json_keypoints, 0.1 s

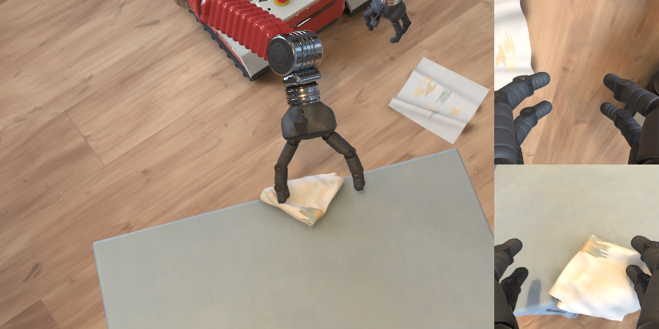R 929 -512 849, 77 -35 -53, -52 -83 -22, 117, tips 19 -66 147, 18 67 147, -18 67 147, -18 -67 147. L 429 130 172, 0 0 -100, -95 -31 0, 57, tips 18 36 147, 18 -37 147, -18 -37 146, -18 37 146. Camera 1357 -884 2164, -37 20 -91, 58 81 -6
{"right": {"points": [836.5, -469.9, 911.9, 965.1, -455.3, 863.4, 893.4, -568.7, 833.8], "thumb": [18.7, -66.5, 146.8], "index": [18.4, 66.9, 147.0], "middle": [-18.4, 66.9, 146.7], "ring": [-18.4, -67.1, 146.7]}, "left": {"points": [429.6, 129.9, 291.8, 392.8, 117.8, 171.9, 465.6, 141.8, 171.7], "thumb": [18.4, 36.1, 146.5], "index": [18.4, -36.6, 146.8], "middle": [-18.4, -36.8, 146.4], "ring": [-18.4, 36.7, 146.3]}}

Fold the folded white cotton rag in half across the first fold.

{"right": {"points": [836.8, -470.4, 911.3, 960.2, -463.8, 860.7, 899.1, -560.6, 835.0], "thumb": [18.7, -53.9, 149.3], "index": [18.4, 54.4, 149.5], "middle": [-18.4, 53.3, 149.2], "ring": [-18.4, -54.6, 149.2]}, "left": {"points": [429.7, 129.9, 291.7, 392.7, 117.8, 171.9, 465.8, 141.9, 171.6], "thumb": [18.4, 36.9, 145.9], "index": [18.4, -36.7, 146.7], "middle": [-18.4, -36.2, 146.6], "ring": [-18.4, 36.1, 146.7]}}
